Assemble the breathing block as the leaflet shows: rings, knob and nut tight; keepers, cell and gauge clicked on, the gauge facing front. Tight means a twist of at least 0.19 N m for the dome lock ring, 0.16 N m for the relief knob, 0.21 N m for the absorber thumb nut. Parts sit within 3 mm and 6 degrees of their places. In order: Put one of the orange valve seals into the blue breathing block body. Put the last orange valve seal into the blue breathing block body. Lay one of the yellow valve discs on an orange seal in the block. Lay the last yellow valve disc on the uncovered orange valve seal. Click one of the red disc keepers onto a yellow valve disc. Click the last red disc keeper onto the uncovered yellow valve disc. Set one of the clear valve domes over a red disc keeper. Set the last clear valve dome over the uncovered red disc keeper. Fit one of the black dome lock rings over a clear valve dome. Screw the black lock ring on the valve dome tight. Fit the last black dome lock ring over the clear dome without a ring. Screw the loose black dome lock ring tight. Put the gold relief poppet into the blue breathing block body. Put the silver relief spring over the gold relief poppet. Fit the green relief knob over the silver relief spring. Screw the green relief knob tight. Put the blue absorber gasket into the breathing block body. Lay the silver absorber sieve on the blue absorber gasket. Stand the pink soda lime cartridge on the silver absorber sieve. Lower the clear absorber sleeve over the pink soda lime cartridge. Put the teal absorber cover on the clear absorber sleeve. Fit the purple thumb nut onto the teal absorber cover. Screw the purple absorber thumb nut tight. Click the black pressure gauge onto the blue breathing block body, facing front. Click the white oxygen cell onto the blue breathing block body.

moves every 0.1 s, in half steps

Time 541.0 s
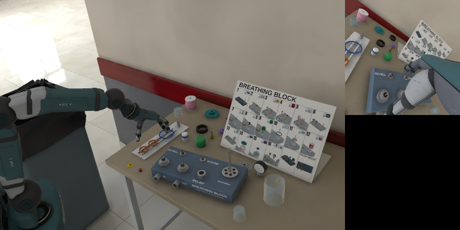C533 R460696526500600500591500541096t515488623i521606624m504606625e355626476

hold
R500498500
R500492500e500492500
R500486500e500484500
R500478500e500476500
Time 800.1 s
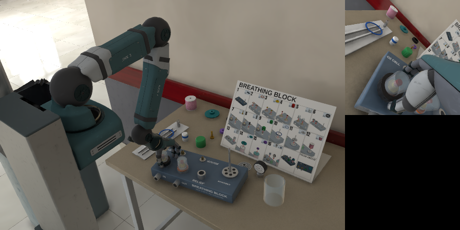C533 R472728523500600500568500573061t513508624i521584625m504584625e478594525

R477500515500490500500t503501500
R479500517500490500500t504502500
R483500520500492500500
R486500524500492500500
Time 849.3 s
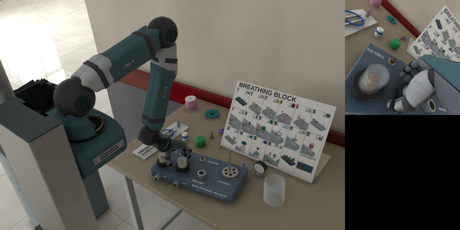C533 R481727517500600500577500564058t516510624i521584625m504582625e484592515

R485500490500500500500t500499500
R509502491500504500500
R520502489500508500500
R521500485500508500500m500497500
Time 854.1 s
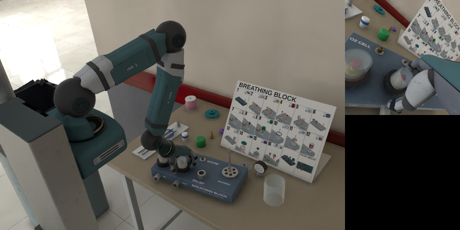C533 R487728509500600500585500553059t515509625i522588626m504580625e491593506

R496502473500508500500i499493500m501502500
R508502489m500506501
R523500510i500492499
R531500523498498502500i500494499
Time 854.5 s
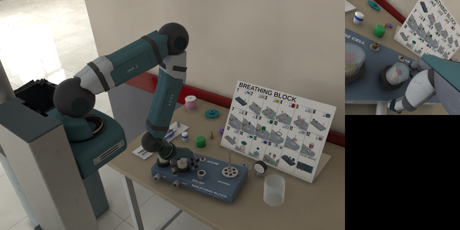C533 R489728506500600501587500549058t515509625i521582626m504582625e492593504

R531500525i500500499m500502500
R513500518500496500500i500504500
R494498513500494498500
R484498514500492498500t502503500
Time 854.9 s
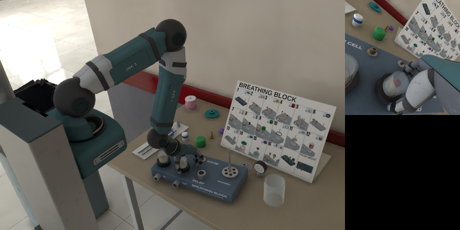C533 R491728510500600500585500552062t512507624i521583625m504584625e491591505

R481500517500492500500t504503500
R483500520500494500500t505504500
R487500520502494500500t505505500
R490500523500492500500t505506500
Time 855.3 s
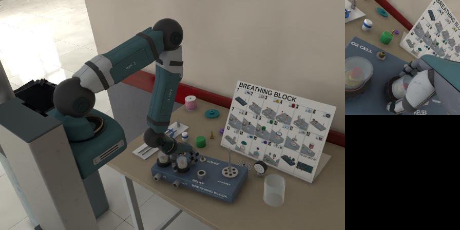C533 R488728513500600500583500556063t514506624i521584625m504584625e488591510

R494500525500492500500
R496500526500494500500t503507500
R498500524500494500500
R486498512500494500500t500507500
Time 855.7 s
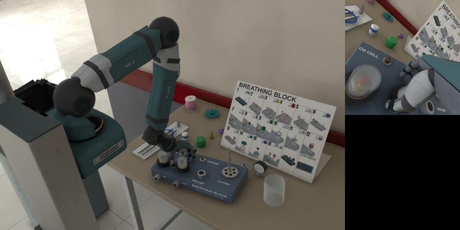C533 R486728518500600500579501561061t518508624i521584625m504584625e486591513

R470498497t499507500
R458500485500496500500t498503500
R458502483500496500500t498498500
R481502489t498496500
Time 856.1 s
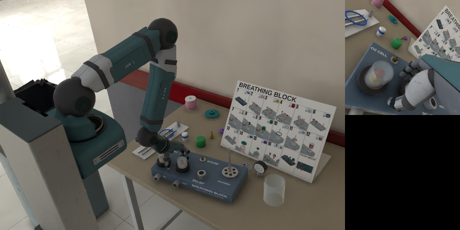C533 R479728516500600500577500564056t517513624i521584625m504586625e484593516

R507500493500504500500
R520500491500508500500m499496499
R523500485500508500500
R519500481500510500500
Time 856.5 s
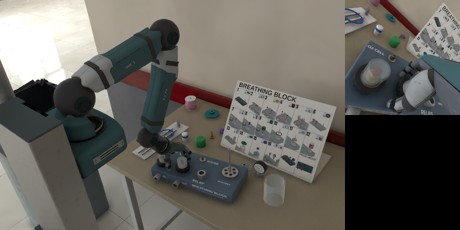C533 R482728515500600500579500561060t515510624i521584625m505587625e486593513

R515500480500510500500m499495500
R508500485m499494500
R504500490m499493500
Rm499492499
